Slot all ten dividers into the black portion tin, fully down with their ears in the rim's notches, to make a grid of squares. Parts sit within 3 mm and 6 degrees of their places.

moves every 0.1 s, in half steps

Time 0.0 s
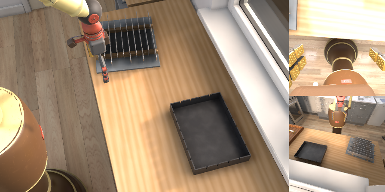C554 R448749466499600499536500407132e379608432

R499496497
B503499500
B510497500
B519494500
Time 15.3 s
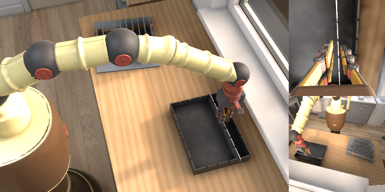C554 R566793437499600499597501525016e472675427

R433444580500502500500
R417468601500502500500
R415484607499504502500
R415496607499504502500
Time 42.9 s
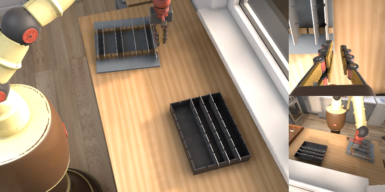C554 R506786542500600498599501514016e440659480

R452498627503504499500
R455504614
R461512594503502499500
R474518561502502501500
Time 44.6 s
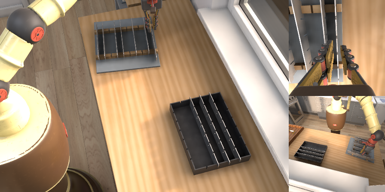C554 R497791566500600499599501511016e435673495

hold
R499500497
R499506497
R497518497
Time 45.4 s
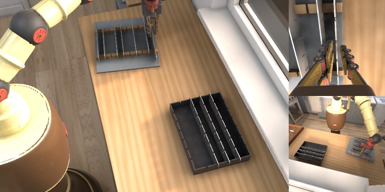C554 R498800566499600499599501511016e436679496

hold
hold
hold
R497496497500500500484
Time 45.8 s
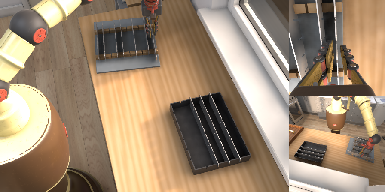C554 R498800566500600499599500511016e436679496

hold
hold
R499496497
hold
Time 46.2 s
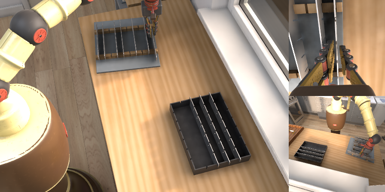C554 R498800566500600499599501511009e436680496

hold
hold
hold
hold
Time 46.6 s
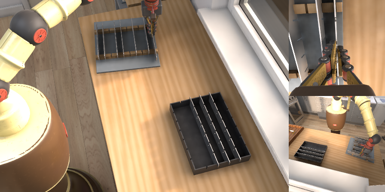C554 R498800566499600499599501511002e437680496

hold
hold
hold
R497482497
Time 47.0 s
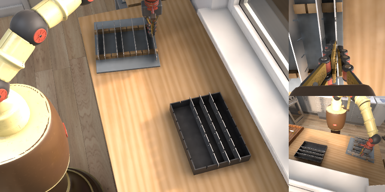C554 R498800566499600499599501511001e437680496

R498466495
R499436497
R500416489
R508408462
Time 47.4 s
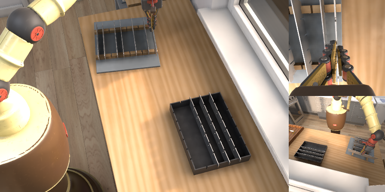C554 R498790566500600499599500511001e435672494

R517418425500498500500
R528446390
R533472373499496502500
R534492365499496502500
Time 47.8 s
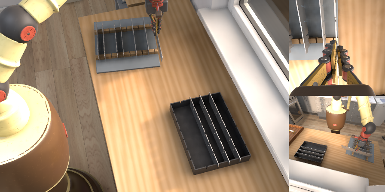C554 R503779547500600500599500513001e436657483

R536496365498496499500
R536496365498496499500
R534496365498496499500
R535496363498496499500
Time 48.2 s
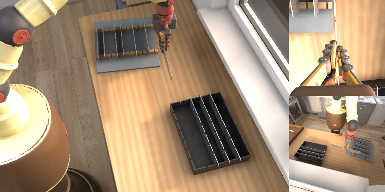C554 R510779520500600500599500516001e440648469

R535496363498496499500
R537496364497496501500
R537496364
R534496365498496499500
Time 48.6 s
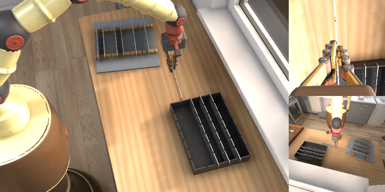C554 R519779490499600500598501519001e444644455

R534496365498496499500
R534496365498496499500
R535496363
R537496364498496499500
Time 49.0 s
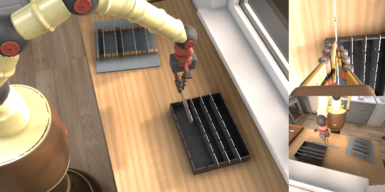C554 R526779463499600500598501521001e447642441

R537496364498496499500
R536500365498496499500
R535504369498496499500
R529518386
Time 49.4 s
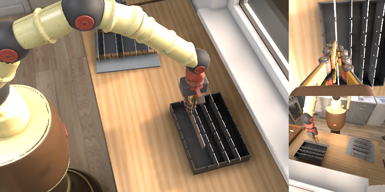C554 R533780439499600500597501524001e451643428

R521532411498498499500
R512536451
R503530482
R498516499
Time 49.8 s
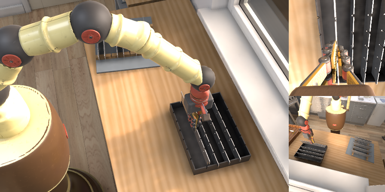C554 R536787426499600499597501525001e456648422

R497502503
hold
hold
hold
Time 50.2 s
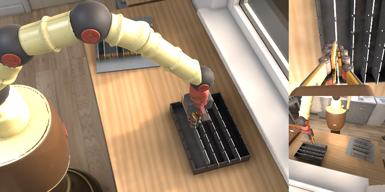C554 R536788427500600499597501525001e456648422

hold
hold
R496496505
hold
hold
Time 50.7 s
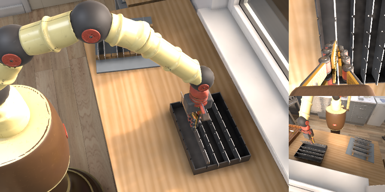C554 R536788427500600499597501525001e456649422

hold
R497504501
R499514502
R497528503
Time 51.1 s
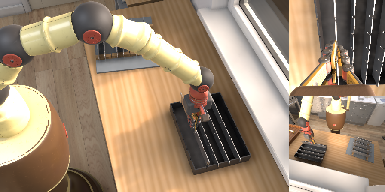C554 R536790427499600499597501525001e457650422

R497538501
R497540501500500500500
R497536501
R497526501
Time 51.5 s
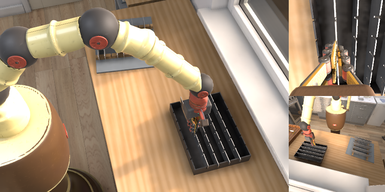C554 R536798427499600499597501525001e460655422

R496520500
R497514501
R497514501500500500514
R497506501500500500510
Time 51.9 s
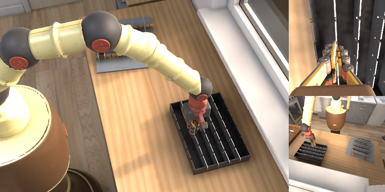C554 R536802427499600499597501525001e461658422

R497500501
hold
hold
hold
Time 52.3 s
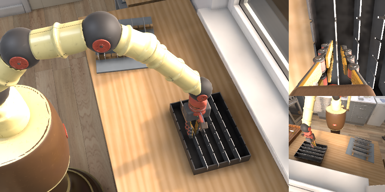C554 R536802427499600499597501525016e461658422

hold
hold
R497484501
R495468502
R490440509
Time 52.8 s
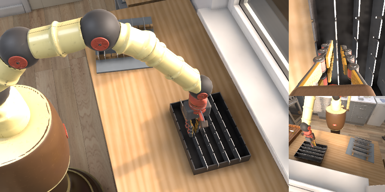C554 R536800427499600499597501525016e460656422

R478422521
R455424555500502500500
R430444585
R414470604499504502500
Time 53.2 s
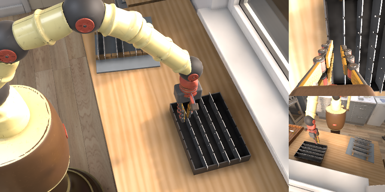C554 R526786439500600499597501524016e451644427

R411486610
R411498610502504501500
R411500610
R410498607502504501500
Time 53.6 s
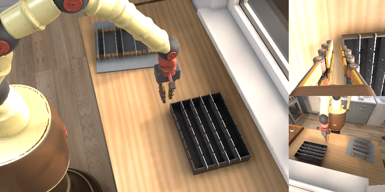C554 R508786462500600499598500521016e442638439

R410498607
R410496607501502503500
R409498609501502503500
R411498610502504501500
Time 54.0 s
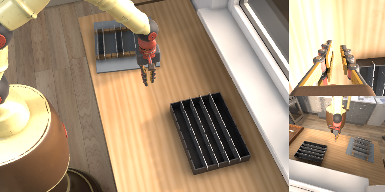C554 R490785484500600498598500519016e433634450

R412498608502504501500
R410496607504504502500
R410496607
R410498607502504501500
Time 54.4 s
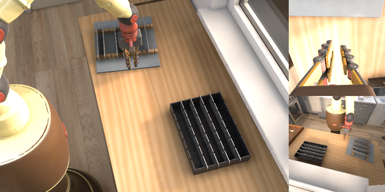C554 R475785503500600499599500517016e423633462

R412498608
R412498608501504503500
R412498608
R410498607504504502500
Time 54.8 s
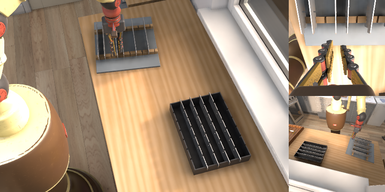C554 R457785525500600498599500515016e414635473

R410496607
R410496607504504502500
R414500604
R423508593502502501500
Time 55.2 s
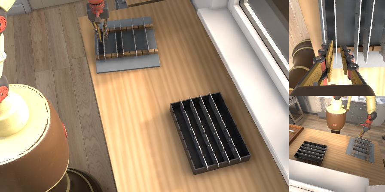C554 R438786549500600499599500512016e405638484

R436514577502502501500
R458518552
R478520525
R492512508
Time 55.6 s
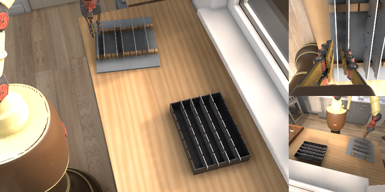C554 R431790559500600498599500511016e401643492

hold
hold
hold
hold
hold
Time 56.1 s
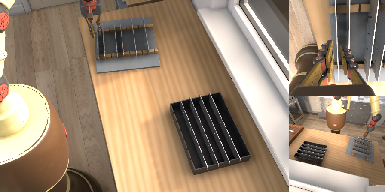C554 R430790559500600499599500511016e401644492

hold
R501496494
hold
hold
hold
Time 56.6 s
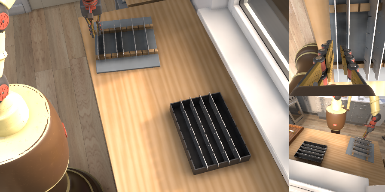C554 R431790558500600499599500511016e401644492

R497502497
R499510497
R499522497
R499528497
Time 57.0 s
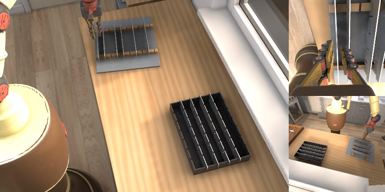C554 R431793558500600499599500511016e401645493

R499526497
R499518497
hold
hold
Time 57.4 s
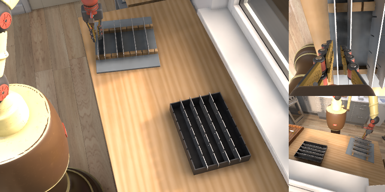C554 R431798558500600499599500511016e402648495

hold
R499496497500500500484
hold
hold
hold
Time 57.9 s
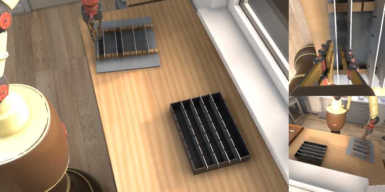C554 R431798559500600499599500511016e402648495

hold
hold
hold
hold
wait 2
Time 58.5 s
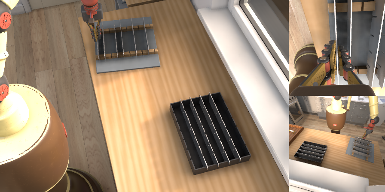C554 R431798558500600499599500511002e402648495

hold
hold
R497484497
R497468497
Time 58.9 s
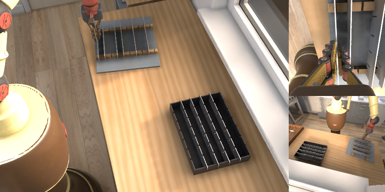C554 R430797558500600499599500511002e402648494

R499438497
R503416493500502500500
R522408470500508500500
R546420439499514502500
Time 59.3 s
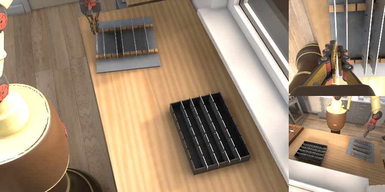C554 R432783557500600500600500509001e400639488

R570448413499522502500
R585472399500526500500
R589492390498528499500
R589496390498528499500
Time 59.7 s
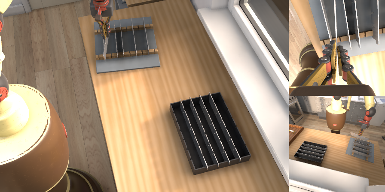C554 R448776538499600500600501493001e407631475

R588498392498530499500
R589498390498530499500
R589498390498528499500
R590498388498528499500
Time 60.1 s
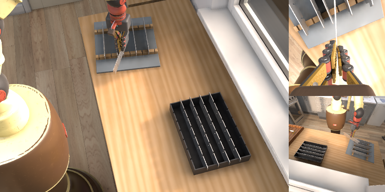C554 R463776519499600500597501475001e416629465

R589496390497528497500
R589496390497530497500
R589496390499530497500
R591498389498528499500
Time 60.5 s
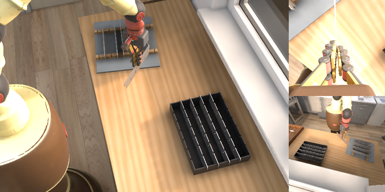C554 R481776498499600500590501456001e424629454

R591498389498528499500
R590498388498528499500
R589498390499530497500
R589496390499528497500
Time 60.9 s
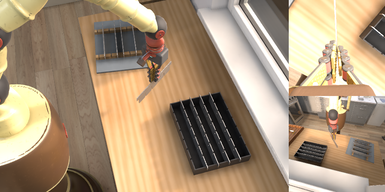C554 R501776473499600500578501437001e433632444

R589496390498528499500
R590496388498528499500
R591498389498530499500
R591498389499530497500
